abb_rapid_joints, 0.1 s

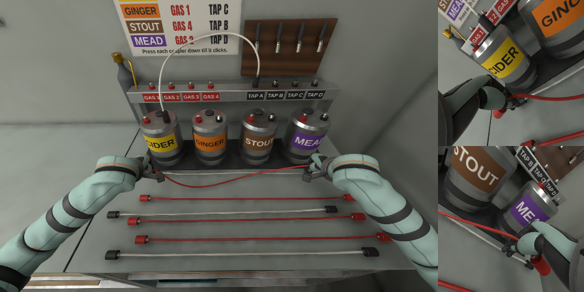R joints 28 50 -10 125 57 -106 84, 533 -311 82, 14 1 -99, 96 -23 13, 0, tips 11 49 101, 18 36 103, 3 38 105. L joints 37 46 -23 127 58 -117 100, 531 210 88, 13 -1 -99, -96 -24 -12, 0, tips 10 -42 104, 17 -36 103, 3 -40 105. Torso joints 174. Base. Head 0 32. Camera 215 -20 532, 70 1 -71, 0 -100 -1
T_ROB_R: MoveAbsJ [28.0,49.9,-10.1,125.0,57.4,-106.3,84.2], vmax, fine, tool0;
T_ROB_R: g_MoveTo 0.0;
T_ROB_R: Set_thumb [11.2,48.9,101.2];
T_ROB_R: Set_index [17.8,36.5,103.2];
T_ROB_R: Set_middle [3.2,38.2,105.4];
T_ROB_L: MoveAbsJ [37.2,45.7,-23.3,126.5,57.6,-116.8,100.2], vmax, fine, tool0;
T_ROB_L: g_MoveTo 0.0;
T_ROB_L: Set_thumb [10.5,-42.0,103.6];
T_ROB_L: Set_index [17.3,-35.6,102.9];
T_ROB_L: Set_middle [3.4,-40.0,105.1];
Set_torso [174.4];
Set_base [0.0,0.0,0.0];
Set_head [-0.1,31.9];

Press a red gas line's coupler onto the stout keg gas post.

T_ROB_R: MoveAbsJ [28.5,50.9,-11.5,123.6,58.0,-106.0,80.8], vmax, fine, tool0;
T_ROB_R: g_MoveTo 0.4;
T_ROB_R: Set_thumb [18.2,77.4,81.3];
T_ROB_R: Set_index [13.8,14.9,89.0];
T_ROB_R: Set_middle [4.9,24.7,96.7];
T_ROB_L: MoveAbsJ [37.6,46.7,-24.8,125.4,57.7,-115.8,96.7], vmax, fine, tool0;
T_ROB_L: Set_thumb [19.0,-77.8,79.2];
T_ROB_L: Set_index [14.4,-15.8,89.5];
T_ROB_L: Set_middle [5.2,-26.9,96.2];
